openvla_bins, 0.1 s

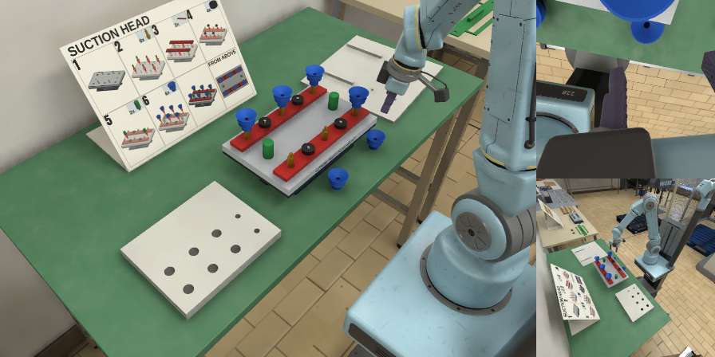R 259 -159 995, -17 64 75, 35 -67 66, 62. Base. Camera 769, 0 -68 -73

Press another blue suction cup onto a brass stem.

128 139 140 130 121 125 229 128 128 128
